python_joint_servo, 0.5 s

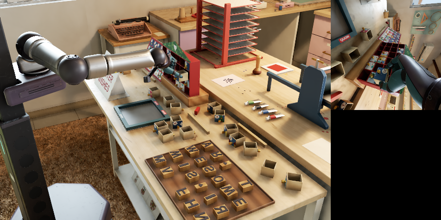R joints 90 91 84 85 -44 39 -120, 585 -314 172, 73 -22 -65, 29 96 -1, 25, tips 15 19 124, 15 72 126, 7 45 63, -10 43 56, -22 42 51. Torso joints 754. Base. Camera -401 -1379 788, 57 67 -49, 75 -66 -3
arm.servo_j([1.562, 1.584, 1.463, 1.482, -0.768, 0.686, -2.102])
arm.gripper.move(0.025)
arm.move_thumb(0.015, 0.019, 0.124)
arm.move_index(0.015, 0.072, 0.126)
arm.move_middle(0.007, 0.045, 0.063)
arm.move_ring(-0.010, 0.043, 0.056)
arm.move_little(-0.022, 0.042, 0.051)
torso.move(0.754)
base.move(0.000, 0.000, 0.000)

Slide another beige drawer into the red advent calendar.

arm.servo_j([1.570, 1.600, 1.473, 1.484, -0.763, 0.677, -2.111])
arm.gripper.move(0.010)
arm.move_thumb(0.016, 0.031, 0.122)
arm.move_index(0.016, 0.060, 0.123)
arm.move_middle(0.007, 0.045, 0.062)
arm.move_ring(-0.011, 0.043, 0.056)
arm.move_little(-0.021, 0.042, 0.051)
